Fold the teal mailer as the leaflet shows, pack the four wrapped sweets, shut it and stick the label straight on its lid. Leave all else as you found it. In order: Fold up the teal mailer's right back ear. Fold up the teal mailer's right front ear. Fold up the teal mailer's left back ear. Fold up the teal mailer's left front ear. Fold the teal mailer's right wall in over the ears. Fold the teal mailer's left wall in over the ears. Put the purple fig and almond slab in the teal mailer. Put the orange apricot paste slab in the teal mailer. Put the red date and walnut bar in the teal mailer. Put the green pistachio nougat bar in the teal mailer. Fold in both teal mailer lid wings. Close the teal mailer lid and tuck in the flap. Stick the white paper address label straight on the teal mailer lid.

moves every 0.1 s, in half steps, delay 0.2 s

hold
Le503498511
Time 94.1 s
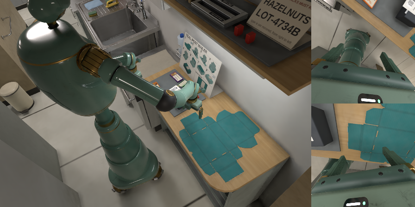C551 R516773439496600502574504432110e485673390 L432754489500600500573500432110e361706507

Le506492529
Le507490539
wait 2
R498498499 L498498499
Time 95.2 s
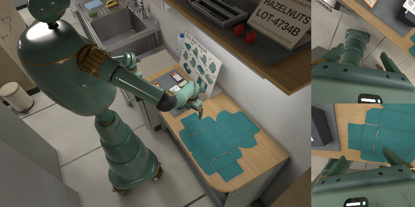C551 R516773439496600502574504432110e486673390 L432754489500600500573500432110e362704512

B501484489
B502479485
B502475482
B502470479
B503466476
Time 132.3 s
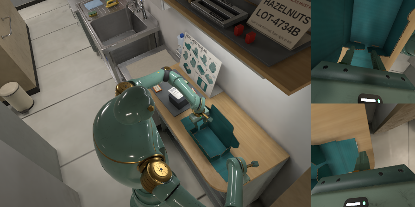C551 R569798348521597515545504411000e530729276 L523792432508600499410507457049e483730490

R501514503
R498538503
R498546503
R497536505
R495522509
R492510514
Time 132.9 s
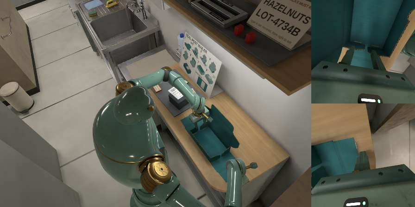C551 R568805348521597515545504411000e529733278 L523792432508600499410507457049e483730490

R492500516503500502500
R495498513509500505500
R497490510514500508500
R497480510518500509500
R494468515518500509500
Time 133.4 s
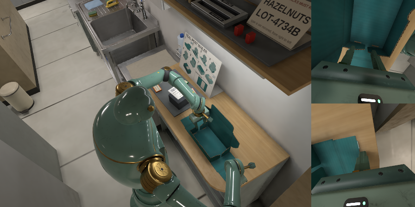C551 R567806350519597518544508411000e529733278 L523792431508600500410507458049e483730490

R490458520518498509500
R487454530519498511500
R483454536518500513500
R492468521509500505500
R509496485492500493500
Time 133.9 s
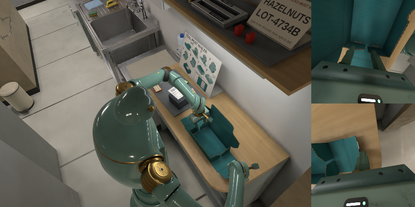C551 R565797354511594532543524413000e528729274 L523792431508600500410507457049e483730490

R523526462480500486500
R523548462475500487500
R513552478478500489500
R504544493
R496530507503500502500
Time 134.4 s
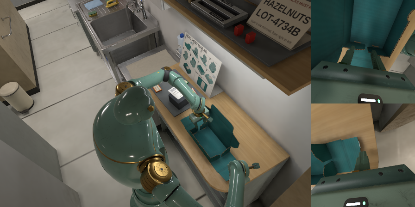C551 R568801349517596521545511411000e528731276 L523792431508600499410507457049e482730490

R490514520520500510500
R489498526532500517500
R489486522535500523500
R486480527543496533500
R481478535559494545500
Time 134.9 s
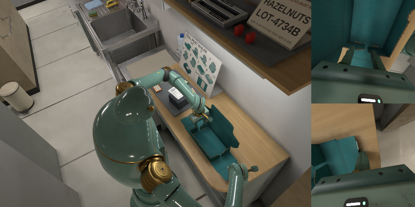C551 R566806352510594533543526414000e526732274 L523792431508600499410507457049e483730490

R478482545568492550500
R478486552566492546500
R481484547554494535514
R485478533534496521512
R482476534517496510540
